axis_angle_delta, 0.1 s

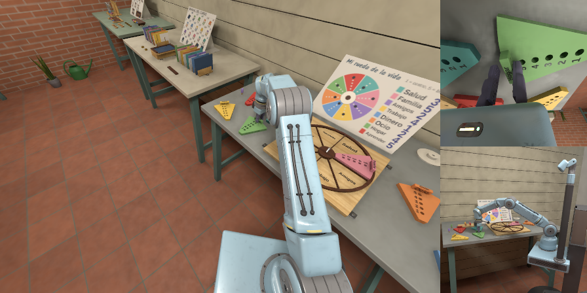R 709 115 880, 0 1 -100, -74 67 0, 23. Base. Camera 17 197 1448, 64 11 -76, 16 -99 0

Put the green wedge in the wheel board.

position: 0.0 0.0 0.0; gripper: 0.0
base: 0.0 0.0 0.0
